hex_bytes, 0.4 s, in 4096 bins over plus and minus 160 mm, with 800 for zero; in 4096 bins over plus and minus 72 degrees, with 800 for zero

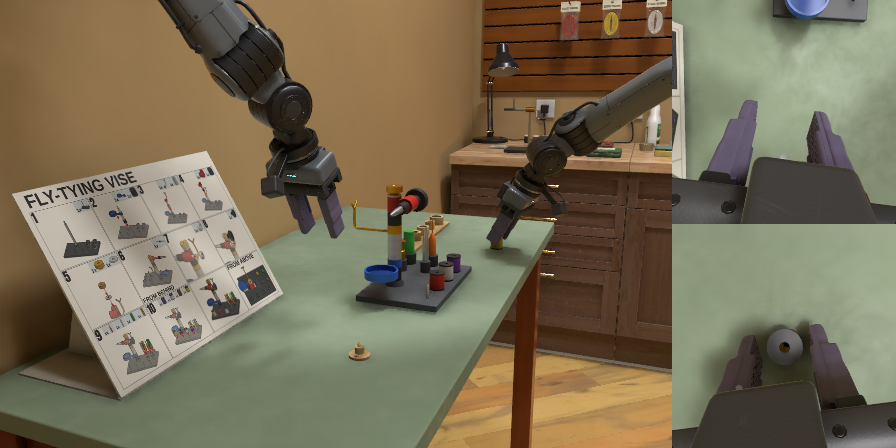R 355 392 1431, -38 88 27, 58 0 82, 42. L -29 245 978, 23 91 35, 83 0 -55, 44. Base. Camera 424, -1 24 97, 100 3 0

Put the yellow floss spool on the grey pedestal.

80580A8618008008008E680080080080080080088C800800800
